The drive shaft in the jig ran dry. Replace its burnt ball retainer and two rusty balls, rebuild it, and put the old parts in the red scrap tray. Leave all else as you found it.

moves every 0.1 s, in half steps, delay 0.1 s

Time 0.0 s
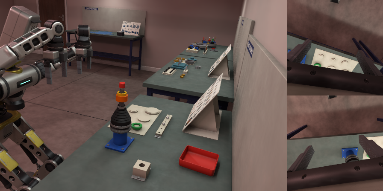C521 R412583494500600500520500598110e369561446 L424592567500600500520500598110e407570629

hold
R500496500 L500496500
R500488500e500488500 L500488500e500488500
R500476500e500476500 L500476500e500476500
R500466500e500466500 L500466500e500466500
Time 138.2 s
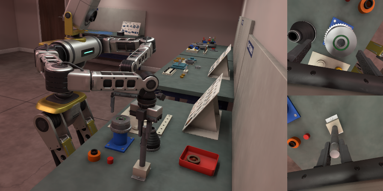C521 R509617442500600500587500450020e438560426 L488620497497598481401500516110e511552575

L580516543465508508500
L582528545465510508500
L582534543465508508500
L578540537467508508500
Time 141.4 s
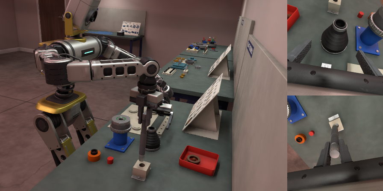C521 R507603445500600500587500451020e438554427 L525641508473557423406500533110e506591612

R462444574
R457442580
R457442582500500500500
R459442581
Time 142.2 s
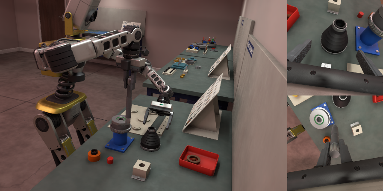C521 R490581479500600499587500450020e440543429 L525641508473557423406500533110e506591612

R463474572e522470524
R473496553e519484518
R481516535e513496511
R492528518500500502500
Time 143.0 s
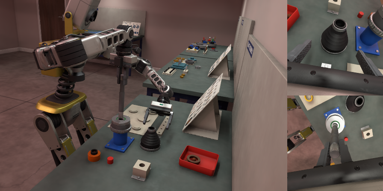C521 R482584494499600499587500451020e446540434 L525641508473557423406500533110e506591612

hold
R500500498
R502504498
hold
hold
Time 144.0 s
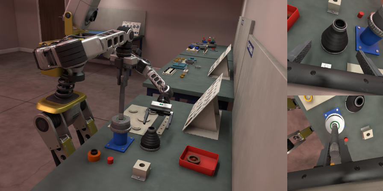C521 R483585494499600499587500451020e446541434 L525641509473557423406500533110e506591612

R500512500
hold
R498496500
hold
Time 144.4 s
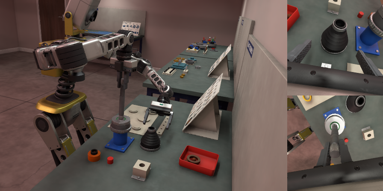C521 R483588494499600499587500451020e446542434 L525641509473557423406500533110e506591612

R500498500
R500508500
R500522500
R500524500
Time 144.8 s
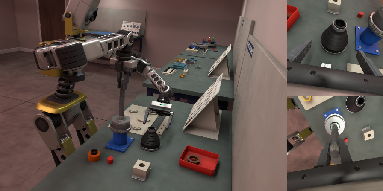C521 R483589494499600499587500451020e446543434 L525641509473557423406500533110e506591612

R500518500
R500516500
R498516500
R500516500
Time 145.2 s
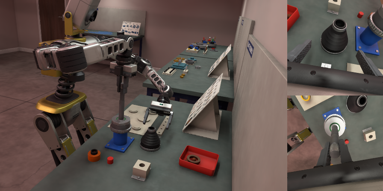C521 R483593494499600499587500451020e446545433 L525641509473557423406500533110e506591612

hold
hold
hold
R500506500 L494512483
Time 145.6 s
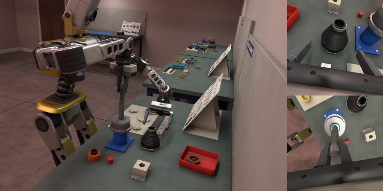C521 R483593494499600499587500451020e446545433 L525641509473557423406500533110e506591612

R500502500500500500515 L489524468
R500500500500500500512 L487530460
L487528462
R498498500 L489524468
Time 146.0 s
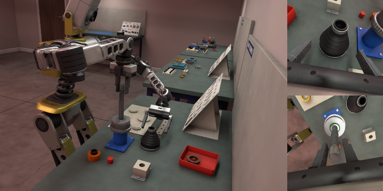C521 R483593494499600499587500451032e446545433 L523645503472557423406500533110e505593607

R500494500 L489520472
R500474500 L490520474
R500456500500502500540 L490520474
R497462497500512500540 L492518475
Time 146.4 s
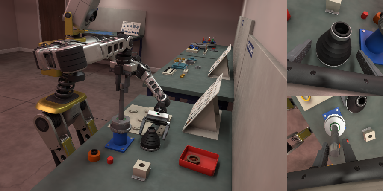C521 R483591494499600499587500451032e446544433 L520650496472557423406500533110e504596600

R490480490500524500536 L493518477
R480512474500532500500 L494512485
R471540462500534500500 L497504495500500500460
R465562455500532500500e446526461 L500500500500500500460
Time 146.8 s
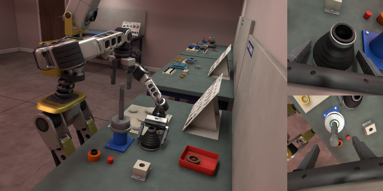C521 R480587491499600499578500438080e443542431 L519653492472557423406500533110e503598595

R463574453500530500500 L500500502500500500460
R463578453500528500500 L500500502500500500490
R463580453500526500500 L500500500500500500490
R463582453500524500500 L500500500500500500490
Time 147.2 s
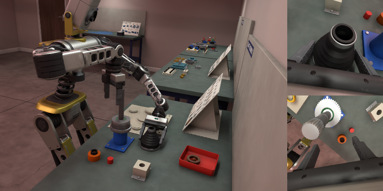C521 R473602481499600499562500421080e430550423 L518653492473557423406500533094e503599595

R465584455500524500500
R465586457500524500500
R466588459500526498500
R466588461500528498500
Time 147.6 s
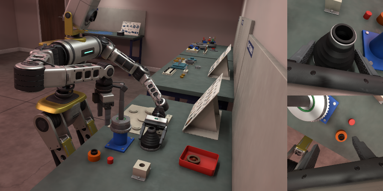C521 R465621471499600500546500411080e417559419 L519653492473557423406500533094e503598595

R471586464500528500500
R479574472500528500500e473514498
R488560482500526498500
R494546491500518498500
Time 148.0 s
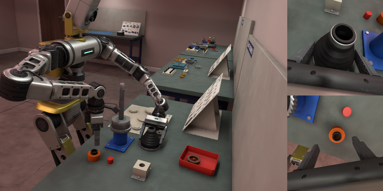C521 R458639464499600500526500403080e407564418 L519653492473557423406500533094e503599595

R497534497500508500500
R500518500
hold
hold
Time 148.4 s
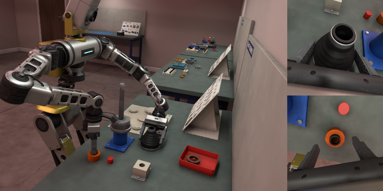C521 R458647463500600500518500402080e407566418 L519653492473557423406500533094e503599595

hold
L500484500
L500468500
L500462500
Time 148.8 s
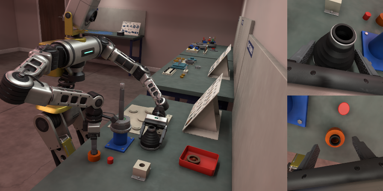C521 R458647463500600500518500402080e407566418 L519651492473557423406500533094e504598596

L500468500
L502480500
hold
hold
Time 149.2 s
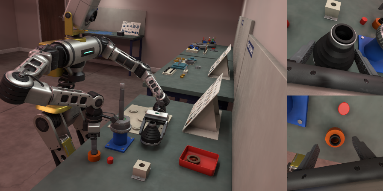C521 R458647463500600500518500402080e407566418 L519646492473557423406500533094e505595598

hold
L498472498500502500500e511478502
L497442497500504500500
L495416495500506500500
L492402494500508500500
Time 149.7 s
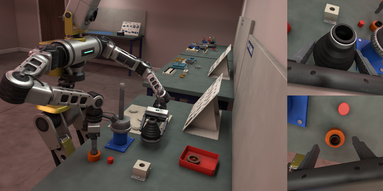C521 R458647463500600500518500402080e407566418 L518640491472557423406500535094e507590598

L490392494500508500500
L487392495500508500500
L483394496500508500500
L476394495500510500500
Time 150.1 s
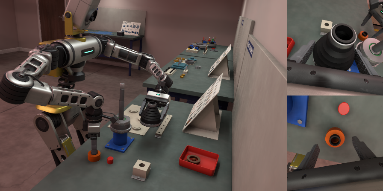C521 R458647463500600500518500402080e407566418 L516618490467558425408500540094e512579600

L472396494498510500500
L468396495498510500500
L461398499500510500500e507446494
L452400499500512500500e505440495
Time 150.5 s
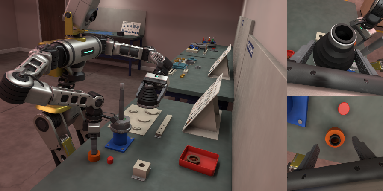C521 R458647463500600500518500402080e407566418 L510595489462557427411500546094e514568599

L443408501500514500500e503452493
L435416505500514500500e500460492
L426432509500514500500e499464496
L420452510500516500500e499472494
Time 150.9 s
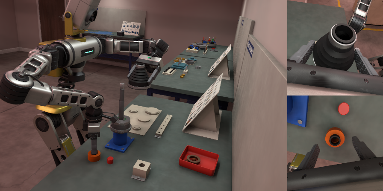C521 R458647463500600500518500402080e407566418 L498574490456558431416500554094e514557598

L428480508498518502500e500494490
L445506509498518502500e501508494
L468526505500512500500
L488532503500506500500
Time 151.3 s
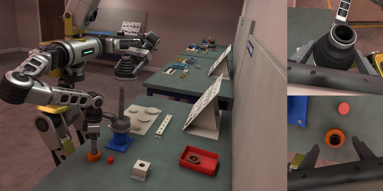C521 R458647463500600500518500402080e407566418 L483569492447557437424500564094e514554596

L496522501
L500508502
hold
hold
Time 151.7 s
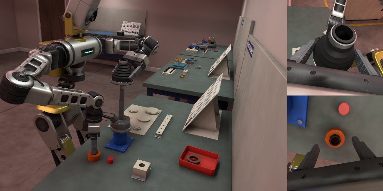C521 R458647463500600500518500402080e407566418 L481574492445557439425500567094e514557596

L500502500
L500504500
L500516500
L500528500
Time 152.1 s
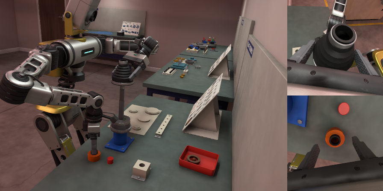C521 R458647463500600500518500402080e407566418 L481575492446557439425500566094e514557597

L500544500
L500558500
L500568500
L500574500
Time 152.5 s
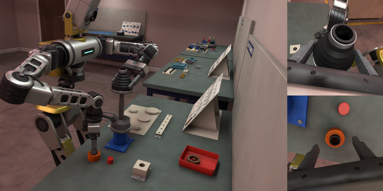C521 R458647463500600500518500402080e407566418 L481586492446557439425500566094e514562597

L500576500
L500578502
L500578502
L500580502
